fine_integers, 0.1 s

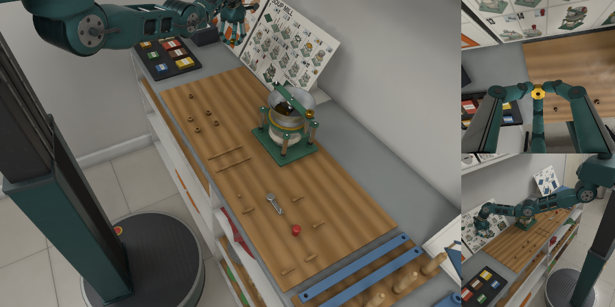R 583 413 176, 1 1 -100, -51 -86 -1, 20, tips 0 -18 152, 16 9 152, -16 9 152. Base. Camera 147 -682 864, 24 61 -76, 93 -36 0
58331,41343,17648,-30204,8371,-97,1981,0,-1806,15164,1560,901,15174,-1606,927,15158,0,0,0

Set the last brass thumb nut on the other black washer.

58272,41327,20004,-30205,8370,-93,516,0,-836,14778,460,101,14574,-476,296,14584,1,1,-2
